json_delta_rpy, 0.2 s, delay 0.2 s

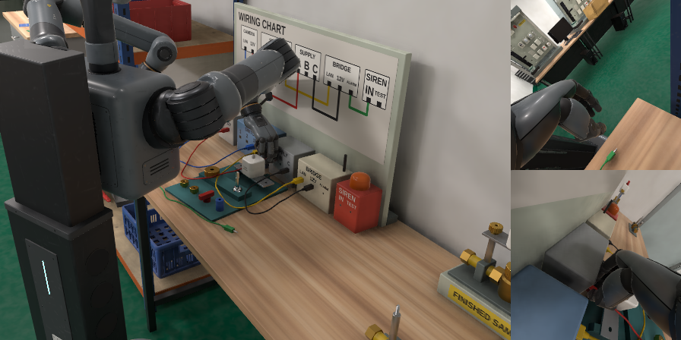R 551 -99 66, 4 -2 -100, -43 -90 0, 7, tips 16 33 123, 24 58 125, 6 57 125, -14 42 56. L 371 276 178, 0 0 -100, 71 -70 0, 22, tips 17 -27 124, 25 -66 125, 6 -66 125, -13 -40 67. Base. Camera -674 -862 747, 75 49 -45, 56 -83 2

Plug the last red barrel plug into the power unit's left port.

{"right": {"position": {"x": 0.3, "y": 0.0, "z": 7.0}, "grip": 0.15, "thumb": {"thumb_x": 0.2, "thumb_y": -4.2, "thumb_z": -0.1}, "index": {"index_x": 0.6, "index_y": 4.0, "index_z": -0.3}, "middle": {"middle_x": 0.0, "middle_y": 3.6, "middle_z": -0.3}, "ring": {"ring_x": 0.0, "ring_y": 0.1, "ring_z": 1.2}}}
